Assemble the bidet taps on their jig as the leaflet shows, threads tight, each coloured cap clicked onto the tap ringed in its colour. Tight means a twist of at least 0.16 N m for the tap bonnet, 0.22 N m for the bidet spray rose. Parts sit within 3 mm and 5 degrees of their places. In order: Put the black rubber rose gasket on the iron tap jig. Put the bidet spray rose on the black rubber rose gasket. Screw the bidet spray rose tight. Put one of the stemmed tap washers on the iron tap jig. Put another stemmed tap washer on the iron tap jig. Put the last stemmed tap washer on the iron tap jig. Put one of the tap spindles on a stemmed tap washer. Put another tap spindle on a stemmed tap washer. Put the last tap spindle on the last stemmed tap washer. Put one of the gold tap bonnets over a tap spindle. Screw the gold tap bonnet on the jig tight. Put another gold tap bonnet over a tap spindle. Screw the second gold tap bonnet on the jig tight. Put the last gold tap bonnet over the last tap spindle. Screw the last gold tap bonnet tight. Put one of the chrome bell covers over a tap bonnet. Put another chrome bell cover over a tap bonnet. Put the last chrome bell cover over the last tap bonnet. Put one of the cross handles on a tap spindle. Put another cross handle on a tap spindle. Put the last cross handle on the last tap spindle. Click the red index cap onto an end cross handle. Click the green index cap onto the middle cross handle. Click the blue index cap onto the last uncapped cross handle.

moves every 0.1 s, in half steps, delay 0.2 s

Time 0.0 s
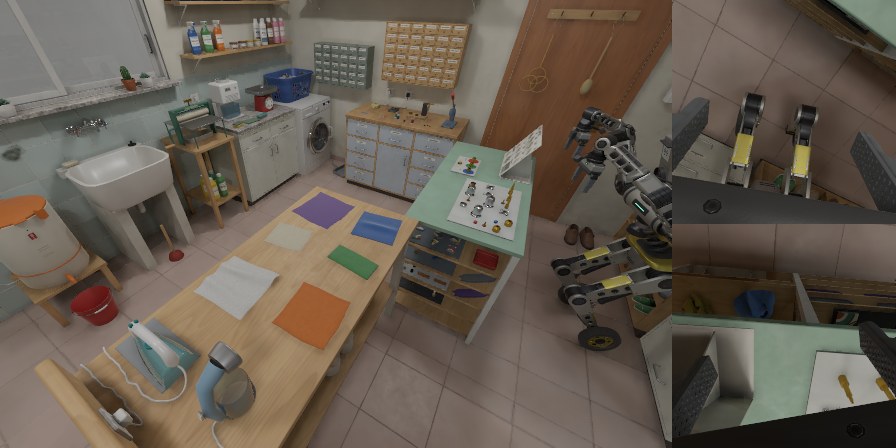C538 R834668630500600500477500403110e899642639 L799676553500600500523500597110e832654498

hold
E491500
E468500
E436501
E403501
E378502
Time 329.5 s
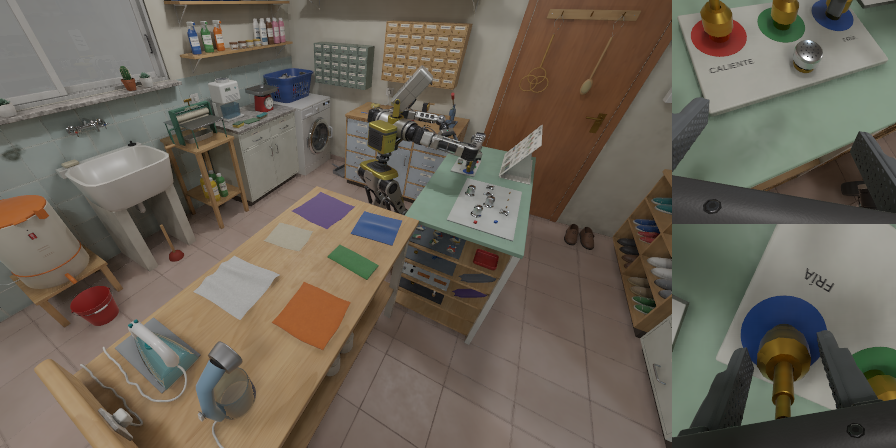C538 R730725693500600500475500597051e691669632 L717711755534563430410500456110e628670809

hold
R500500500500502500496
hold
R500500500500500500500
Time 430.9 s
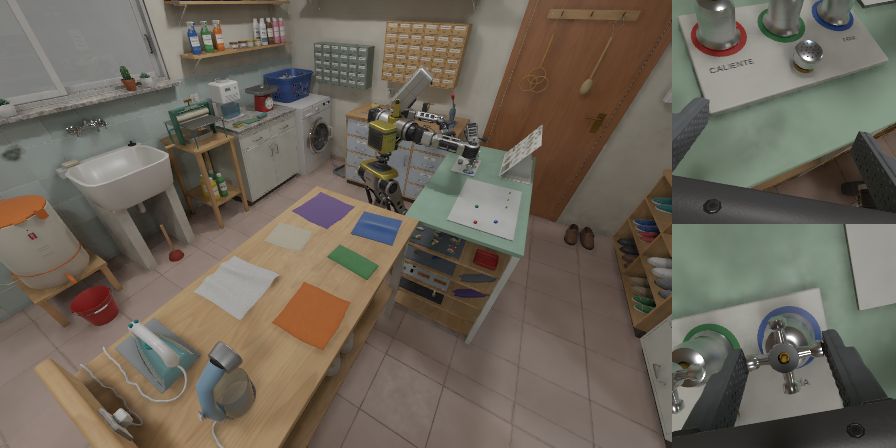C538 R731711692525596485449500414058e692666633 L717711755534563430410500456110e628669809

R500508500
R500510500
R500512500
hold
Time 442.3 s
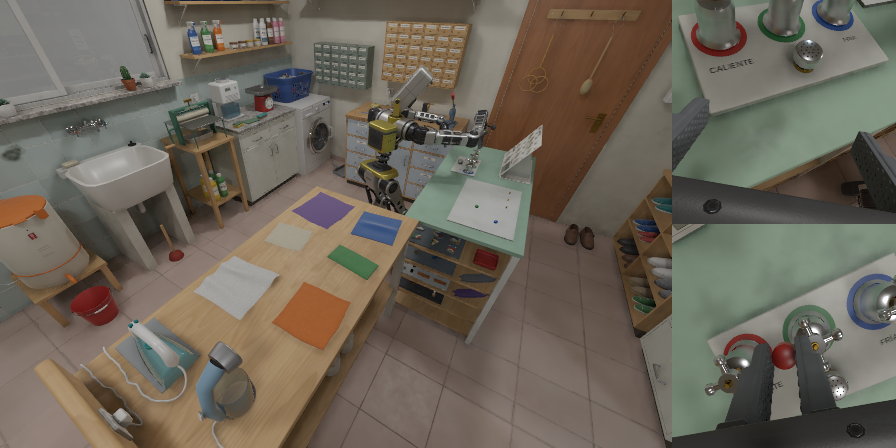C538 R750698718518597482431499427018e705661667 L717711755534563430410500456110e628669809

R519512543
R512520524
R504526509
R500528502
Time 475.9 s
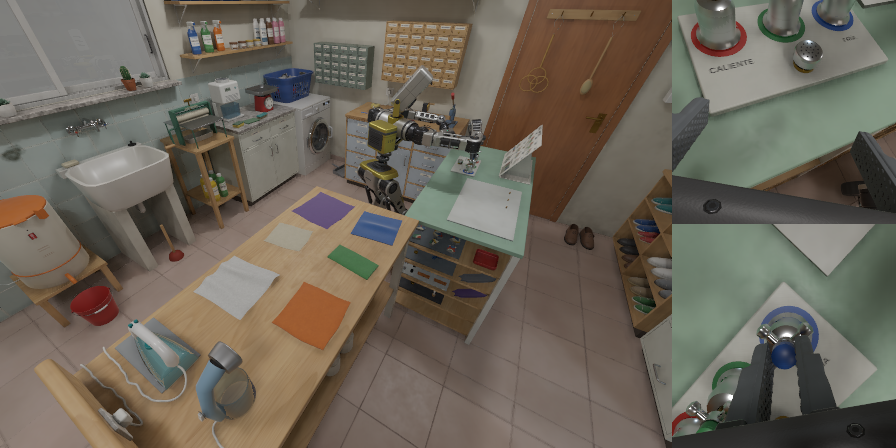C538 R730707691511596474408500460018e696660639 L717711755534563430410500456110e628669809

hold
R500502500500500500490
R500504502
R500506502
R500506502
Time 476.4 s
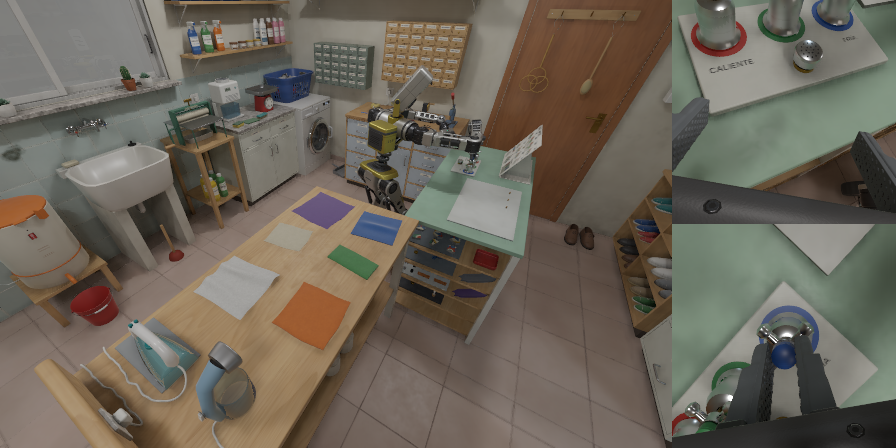C538 R731707692511596474408500460018e696660640 L717711755534563430410500456110e628669809

R500506500
R500506500
R500508500
R500510500
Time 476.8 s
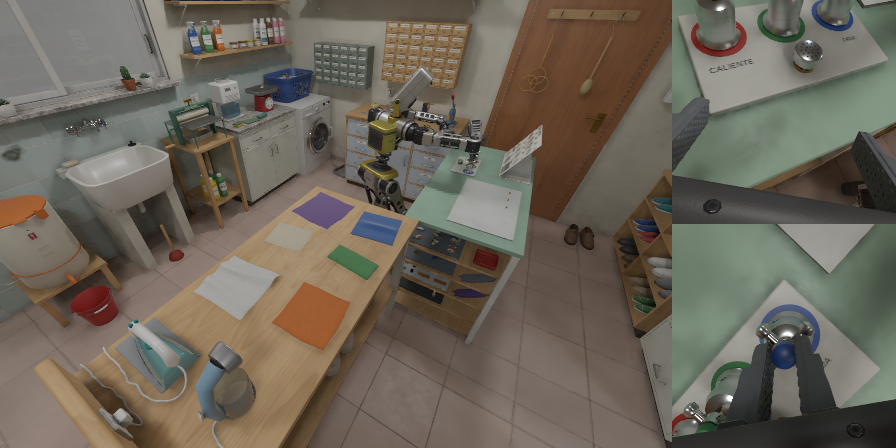C538 R731708692511596474408500460018e696660640 L717711755534563430410500456110e628669809

R500512498
R500514498
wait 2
R501510498
R501506498
R501504498
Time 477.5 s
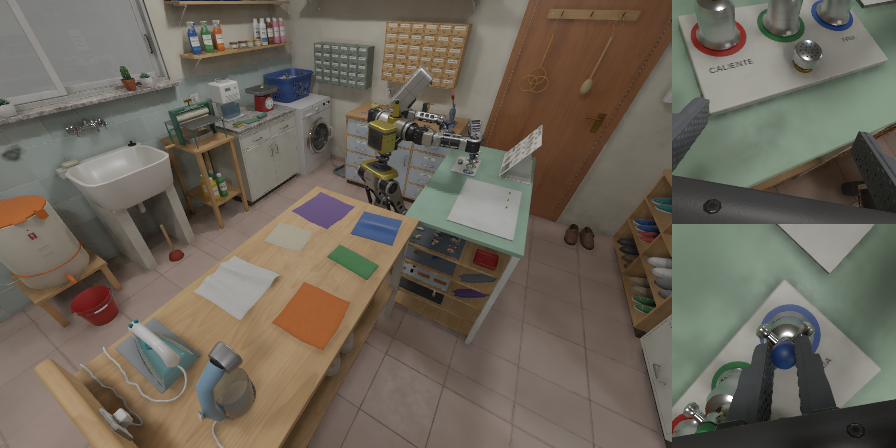C538 R731708692512596474408500460018e696660640 L716711755534563430410500456110e628669809

R500502498
R500500500
R500496500
hold
R500496498
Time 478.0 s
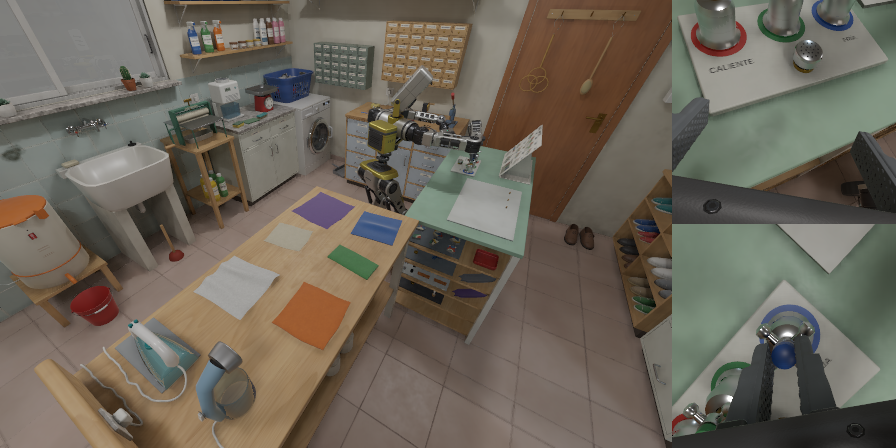C538 R731708692511596474409500460018e696660640 L717711755534563430410500456110e628669809

R500496498
hold
hold
R500500500
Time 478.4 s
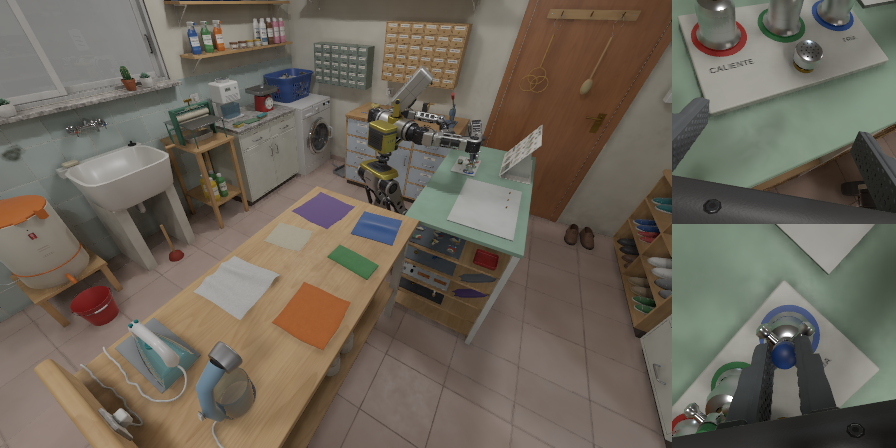C538 R731708692511596475409500460018e696660639 L717711755534563430410500456110e628669809

R500502500
hold
R500502500500500500515
hold
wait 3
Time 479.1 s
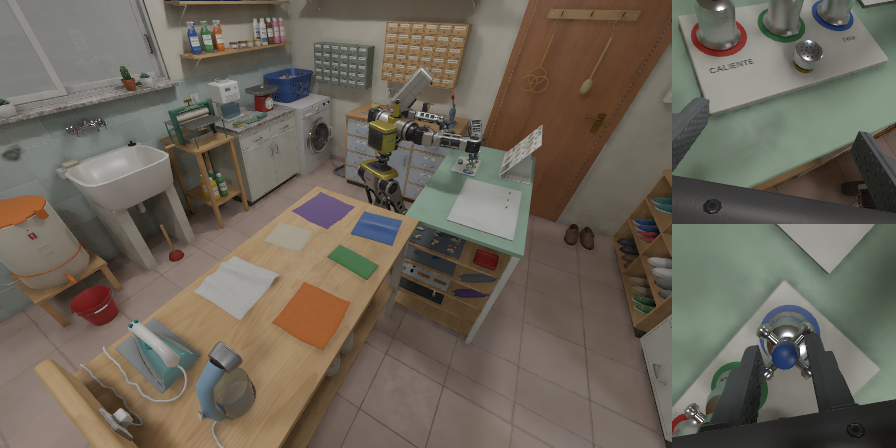C538 R731708692511596475408500460033e696660640 L717711755534563430410500456110e628669809

hold
R500488500500500500505
R501474504500500500507
R500458510
R500448515500496500515
R499450521500484500500e506472515
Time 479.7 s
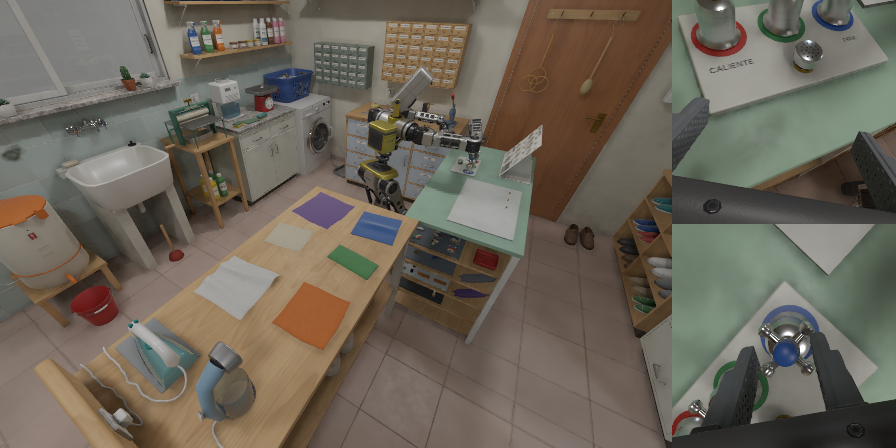C538 R731705692511596475408500460040e696660640 L717711755534563430410500456110e628669809

R497458528498472499515e504466516
R497464536500468498500e505468519
R498466540500466500515e505470521
R499466539498466500500e506466523
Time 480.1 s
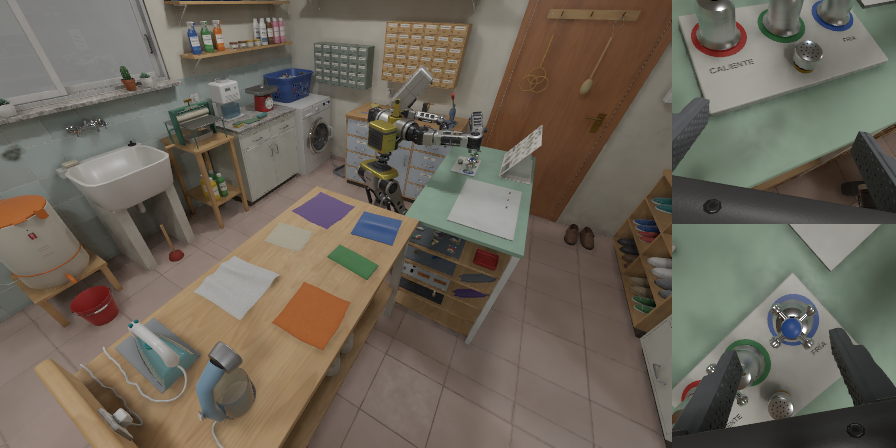C538 R730694697515596476415500447070e698653644 L717712755534563430410500456110e628670809

R499468537498468499514e503468522
R499468537500468500500e501474520
R499468535500468500509e500476518
R497470530500474500500e500478516
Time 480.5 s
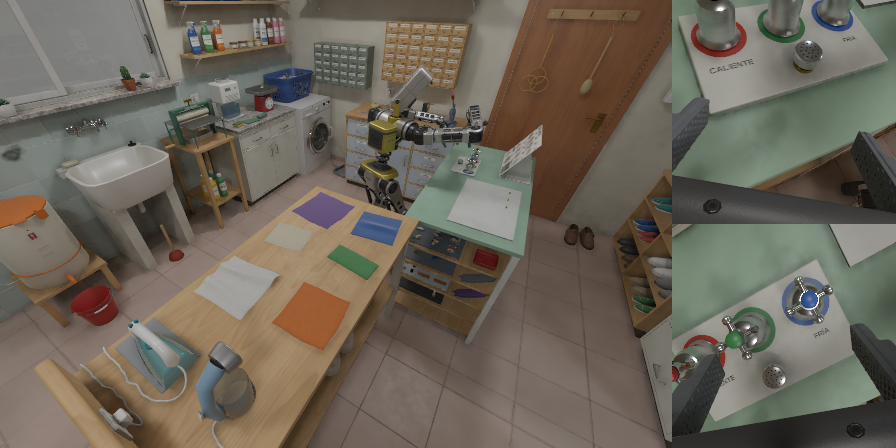C538 R730687706521596480431500427099e699646649 L717711755534563430410500456110e628670809

R498476525500480500500
R500486516500486500500
R500492510500492500500
R501496504
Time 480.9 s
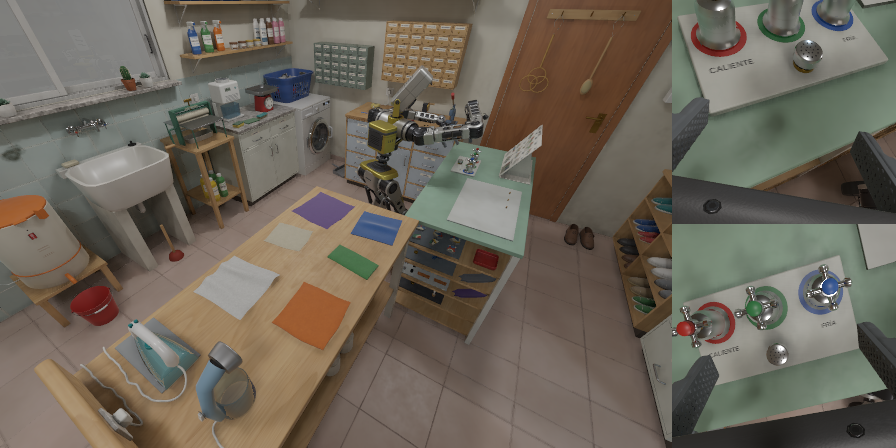C538 R730681712524596484446499416108e699643653 L717711755534563430410500456110e628670809

hold
hold
hold
hold
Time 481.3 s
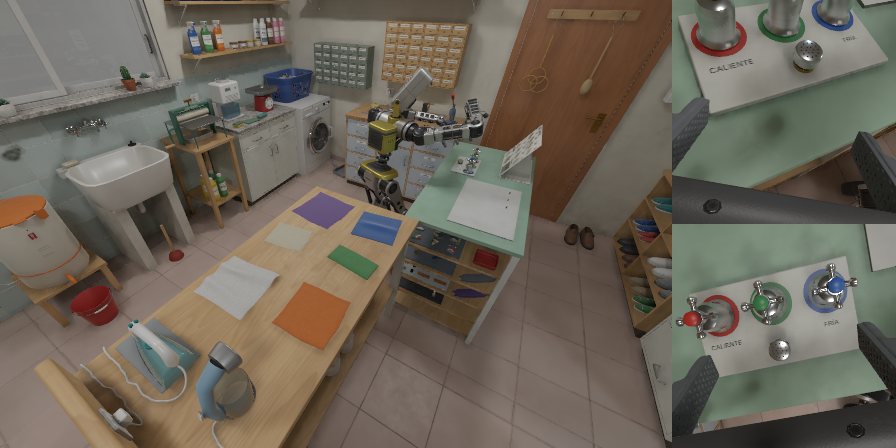C538 R730680713525596484448499415108e699642653 L717711755534563430410500456110e628669809

hold
hold
hold
hold
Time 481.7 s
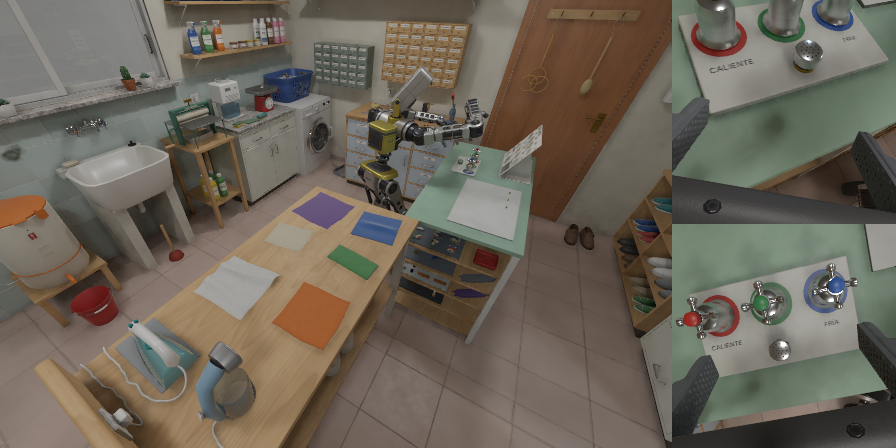C538 R730680713525596484448499415108e699642653 L717711755534563430410500456110e628670809

hold
hold
hold
hold
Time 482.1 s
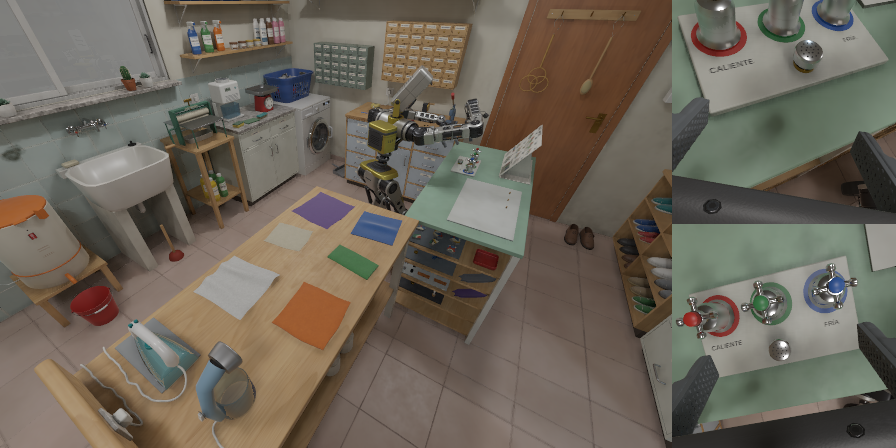C538 R730680713525596484448499415108e699642653 L717711755534563430410500456110e628670809

done
